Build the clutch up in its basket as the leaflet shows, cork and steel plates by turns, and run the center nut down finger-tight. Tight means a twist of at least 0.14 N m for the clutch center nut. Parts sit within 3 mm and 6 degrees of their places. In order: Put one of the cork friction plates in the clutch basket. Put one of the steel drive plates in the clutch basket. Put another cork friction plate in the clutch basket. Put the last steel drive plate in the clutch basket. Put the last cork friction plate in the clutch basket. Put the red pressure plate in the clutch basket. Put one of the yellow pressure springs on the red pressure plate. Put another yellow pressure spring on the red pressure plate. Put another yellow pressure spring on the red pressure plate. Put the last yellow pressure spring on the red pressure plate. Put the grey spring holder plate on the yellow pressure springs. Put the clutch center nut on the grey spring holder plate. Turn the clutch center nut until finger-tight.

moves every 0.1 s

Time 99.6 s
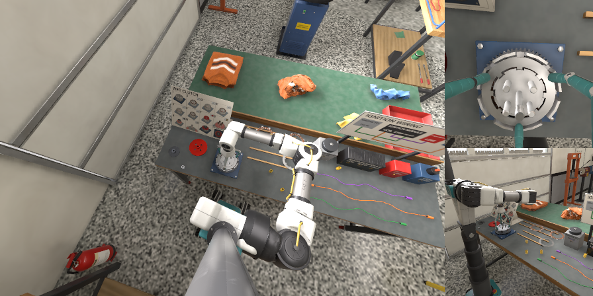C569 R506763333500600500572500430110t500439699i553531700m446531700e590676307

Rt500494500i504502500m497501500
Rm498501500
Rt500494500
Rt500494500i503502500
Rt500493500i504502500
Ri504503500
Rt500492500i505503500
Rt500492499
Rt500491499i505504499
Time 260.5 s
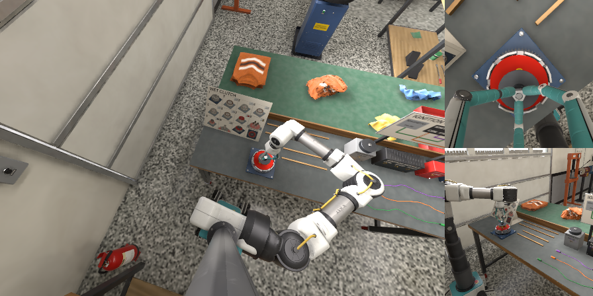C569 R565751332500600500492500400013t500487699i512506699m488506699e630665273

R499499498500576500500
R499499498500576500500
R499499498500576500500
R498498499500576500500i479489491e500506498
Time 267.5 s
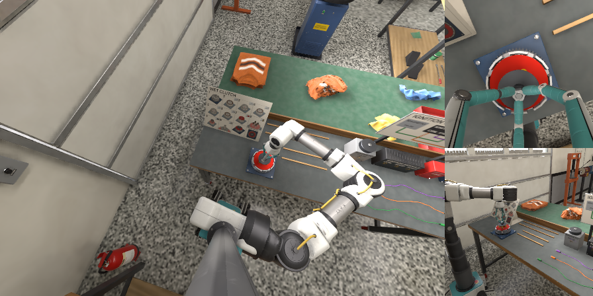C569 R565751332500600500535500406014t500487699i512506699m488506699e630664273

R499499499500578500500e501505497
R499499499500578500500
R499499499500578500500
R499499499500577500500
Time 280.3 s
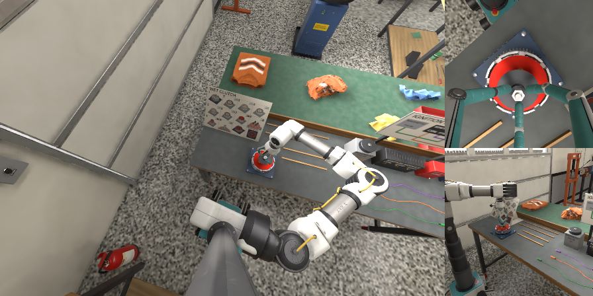C569 R565751333500600500492500600025t500480699i516509699m485509699e629659275

R498498499500503500500t500504500i496498500m504498500
R498498500500504500500t500504500i496497500m503498500
R498499500500506500500i496497500m504498500
R499499500500508500500t500500501i500499500m499500500
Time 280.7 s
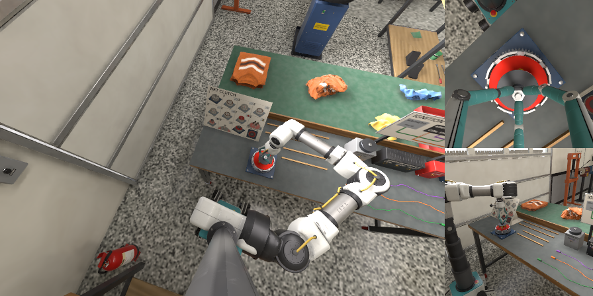C569 R565751333499600500495500600017t500484699i512507700m487507700e629658275

R499499499500511499500t500505498i493496497m508496497
R499499499500516499500t500512496i485492494m515491494
R498499499500522500500i485493494
R498499500500532500500t500510497
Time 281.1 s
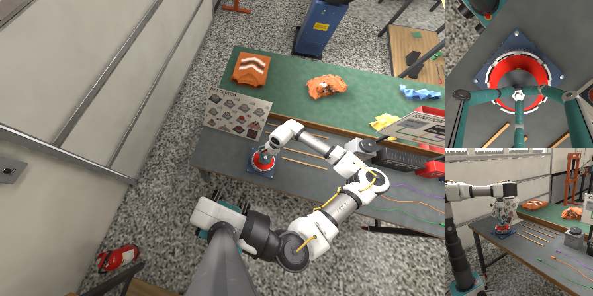C569 R565751332500600500510500600014t500486699i512506699m489507699e629658275

R498499500500541500500
R498499500500549500500
R498499499500552500500
R498499499500554500500
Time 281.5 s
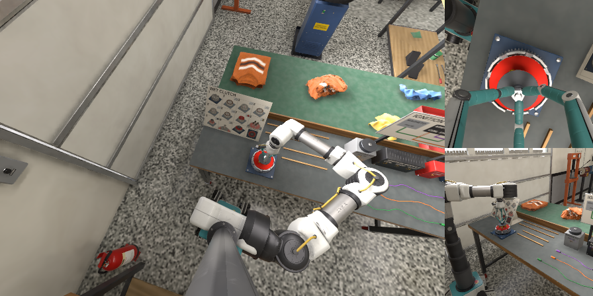C569 R565751333500600500553500585014t500486699i511506699m488507699e629659274

R498499499500554500500t500511496i484492494m516490494
R498499499500554500500t500512496i483491493m516489493
R498499499500554500500t500513495i481490492m518487492e501502497
R498499500500554500500t500514495i480490491m519487491
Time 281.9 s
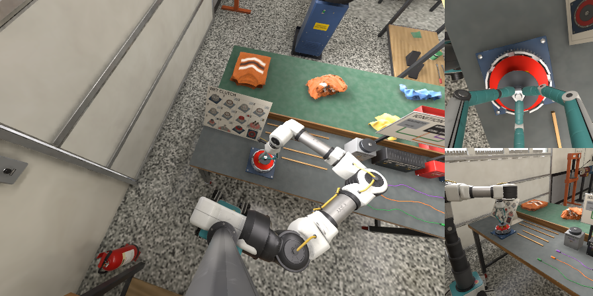C569 R565751333500600500590500543014t500486698i511506699m489507699e629661274

R498499500500554500500
R498499500500554500500t500511496i483491493m516488493
R498499500500554500500t500513496i481490492m518487492
R498499500500555500500t500513495i480489491m519486491
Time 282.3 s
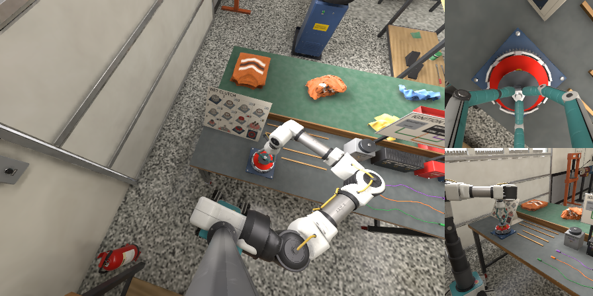C569 R565752333500600500599500488014t500486698i511507699m489507699e629663274

R498499500500555500500i480490491e501502498
R498499500500555499500
R498499500500554499500
R498499500500554500500
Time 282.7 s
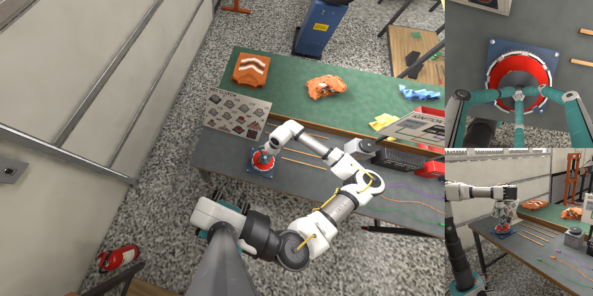C569 R565752333500600500577500436013t500487698i511507699m489507699e629663274

R498499500501554500500
R498499500501554500500
R498499500500554500500
R498499500500554500500e501501498
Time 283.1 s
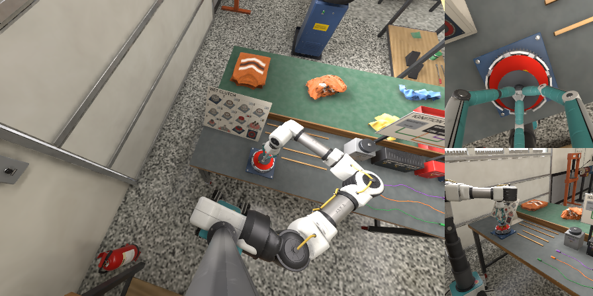C569 R565752333500600500531500405013t500486698i511506699m489507699e629665274

R498499500500555500500
R498499500500555500500
R498499501500555500500i479491491
R498499501500554500500
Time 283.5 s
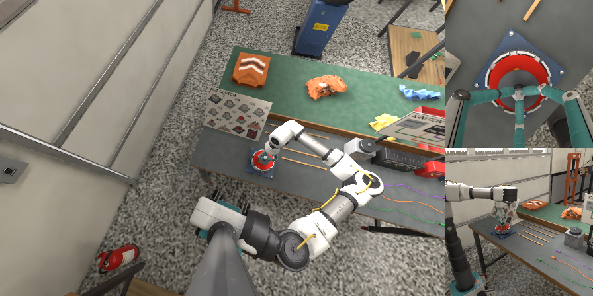C569 R565752333500600500475500403013t500486698i511506699m489507699e629665274

R498499501500554499500
R498499500500554499500i478492491m518485491
R498499500500555499500
R499499500501555500500
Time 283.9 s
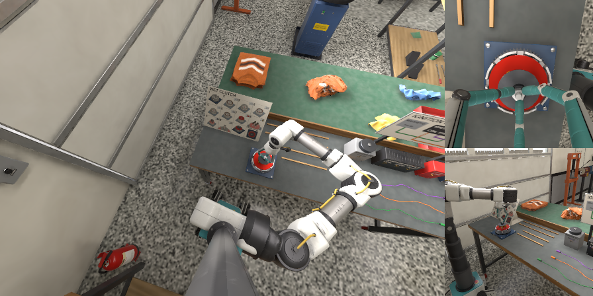C569 R565752333500600499427499431013t500486698i512506699m490507699e629667274

R499499500501555500500
R499499500501554500500i477494492m516484492e502504495
R499499500500554500500
R499499500500554500500
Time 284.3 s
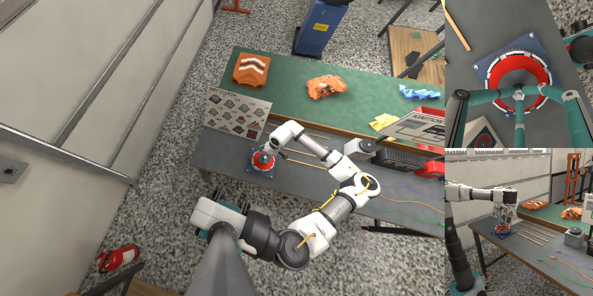C569 R565752333500600500402500481014t500486698i512505699m490508699e629668273

R499499500500553500500i476496491m516483491
R499499500500544499500
R499499499500498500500i475497491m514482491
hold
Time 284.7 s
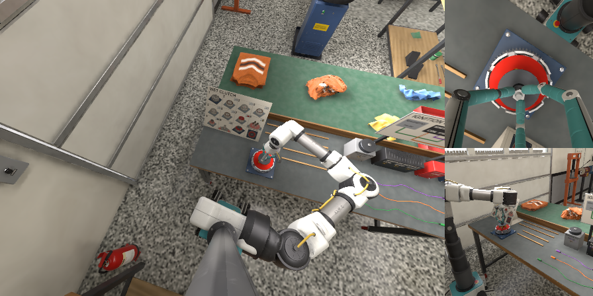C569 R565752333500600500403500524014t500486698i513504699m491509699e629670272

Ri474498491m514480491
hold
hold
R499499500500506500500
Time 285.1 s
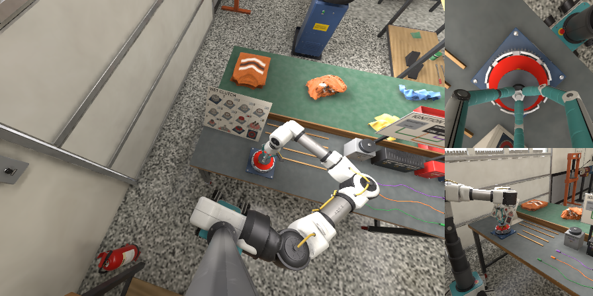C569 R565752332499600500400499507014t500486698i511507699m489507699e629670272

R499499500500512500500t500516495i474493490m519481490
R499499500500517500500i473493489
R499499500500519499500t500516494
R499499500500520499500i472494489m519479489
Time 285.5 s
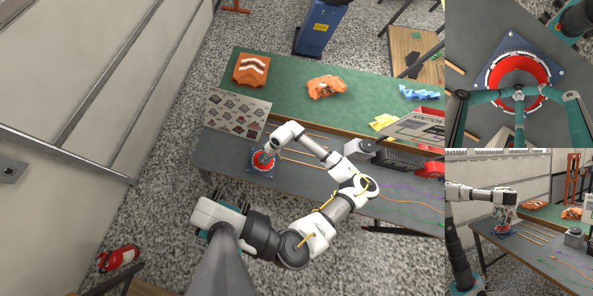C569 R565752333499600500402499520014t500486698i512506699m490508699e629670272

R498499500500520499500
R498499500500517500500
R499499500500513500500
R499499500500510500500i471496489m517478489
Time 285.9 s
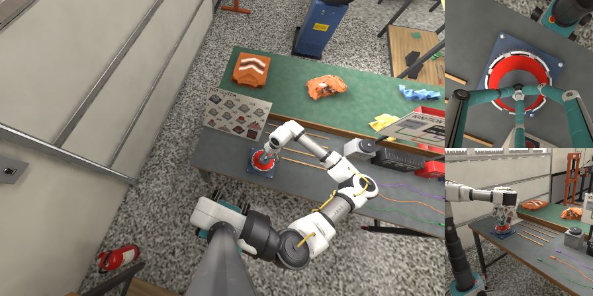C569 R565752333499600500407500538014t500486698i512505699m490508699e629671272

R499499499500508500500
R499499499500508500500e502496498
R499499500500499500500e501500498
Rt501516494i470497489m517477489
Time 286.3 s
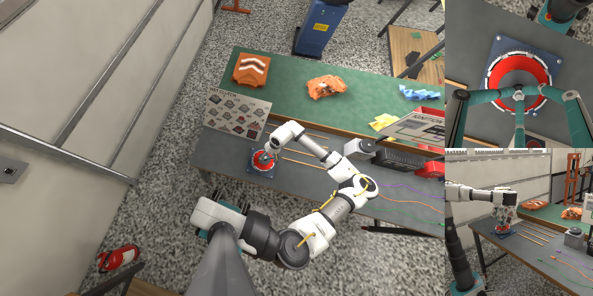C569 R565752332499600500410499544014t500486698i512505699m490508699e629671272

hold
hold
hold
Rt501513496i478493492m516485492
R499499500500498500500t500505499i491499498m505493498
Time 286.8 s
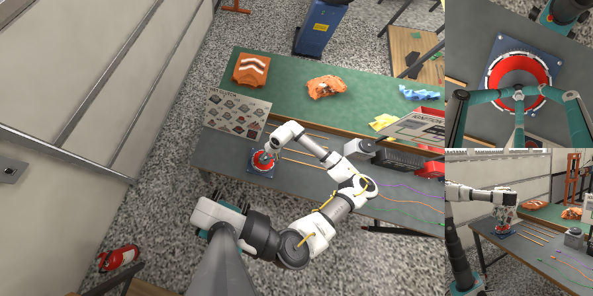C569 R565752333499600500408499540014t500486698i512506699m490508699e629671272

R499499500500490500500t500499500i500501500m499500500
R499499499500480500500t500499500i501501500m499500500
R498499499500463499500t500498500i501501500m498501500
R498499499500447499500t500498500i501501500m498501500
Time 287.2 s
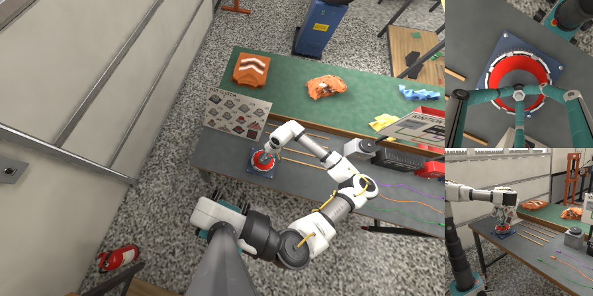C569 R565752333499600499403499524018t500484699i514507699m488509699e629671272

R498499499500435500500t500497500i502501500m497501500
R499499499500430500500t500500499m498501500
R499499499500428500500t500499500i503502500m497501500e502491500
R499499499501430500500t500498501i502502500m497501500
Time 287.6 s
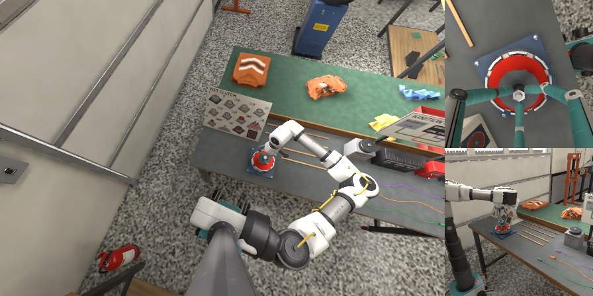C569 R565752332500600499410499457023t500483698i516508699m485510699e629670273

R498499500500448500500
R498499500500468500500t500498501i501501500
hold
hold
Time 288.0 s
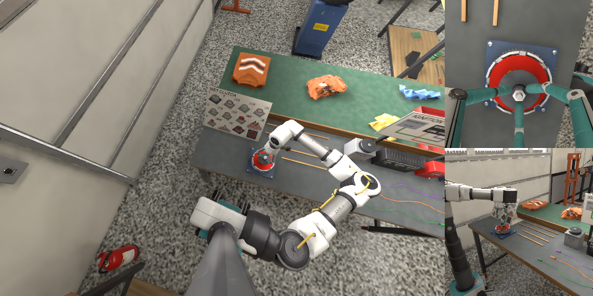C569 R565752333500600499438499422028t500480699i518510699m483511699e629667273

hold
hold
R499499499500501500500t500503500i498499500m501498500
Rt500505500i496498500m503497500
R499499499500502500500t500505500i496498500
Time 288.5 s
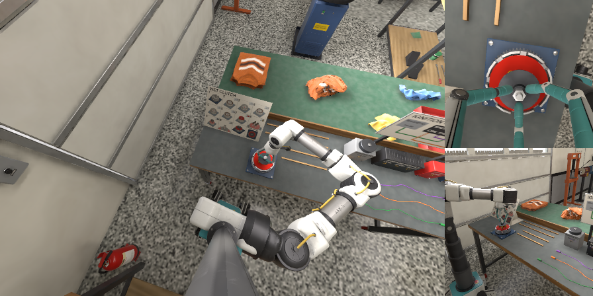C569 R565752333500600499438499421024t500483700i516509699m484509699e629667273

Rt500505500i496498500m504498500
R498499499500502500500t500505500i496498500m504498500
Rt500501500i496498500
R498499499500502500500t500502499i498499499m501499499
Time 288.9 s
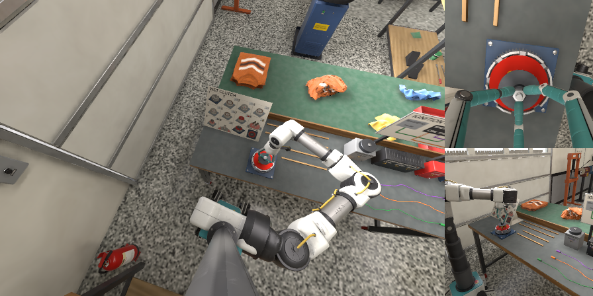C569 R565752332500600499437499422017t500486700i513507700m487507700e629668273

R498499499500503500500t500509497i490494496m509495497
R499499500500504500500t500517494i481490492m518490493
R499499500500506500500t500521492i476487489m523487490
R498499499500508500500
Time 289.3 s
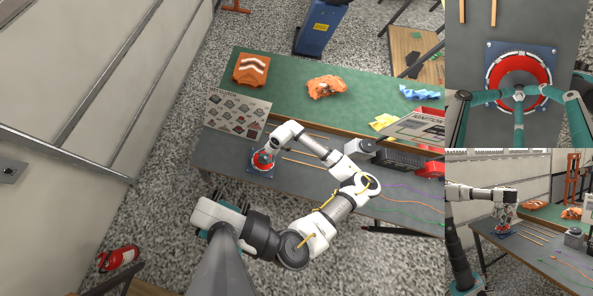C569 R565752332500600499434499425015t500487699i513507699m488507699e629668273

R498499499500511499500i475486489
R498499499500514499500t500519493i475487489m523486490
R498499499500517499500
R499499499501519500500
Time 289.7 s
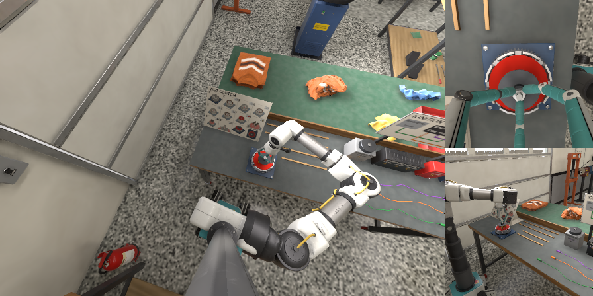C569 R565752332500600499425499434015t500487699i514505700m489509699e629668273

R499499499501519500500
R499499499501516500500
R499499499500512500500
R499499498500509500500
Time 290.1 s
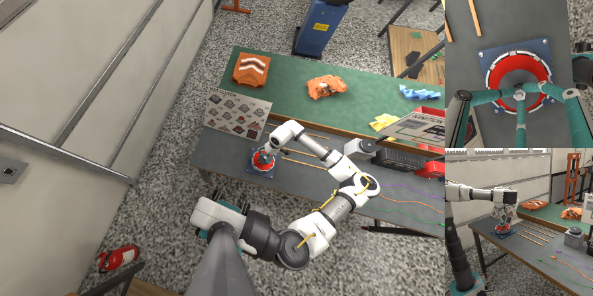C569 R565752333500600499415499447016t500487699i516503700m491510699e629669273

R499499498500508500500
R499499498500508500500
R499499498500507499500
R499499498500507499500
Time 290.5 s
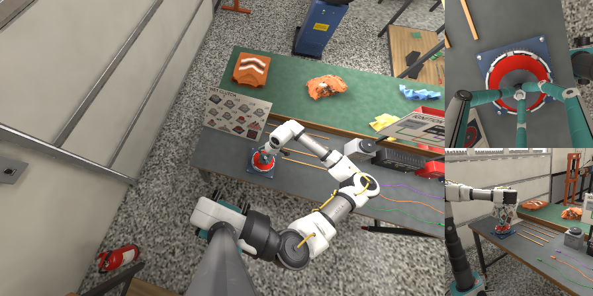C569 R565752332499600499411499454015t500487699i517503700m493510699e629669272

R499499498501507500500m517483491
R499499498501507500500
R499499497501507500500
R499499498500507500500
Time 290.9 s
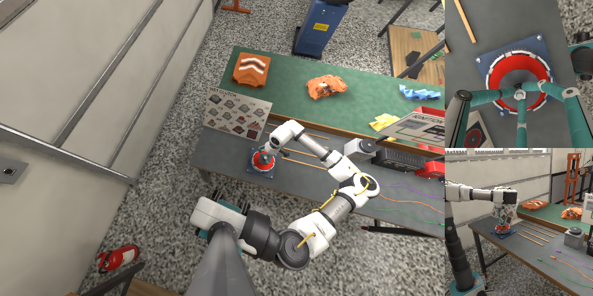C569 R565752333500600499408499460016t500487699i518502700m493511698e629669272

R499499499500499500500i470493489m516482491
hold
hold
Ri469494488m515481490
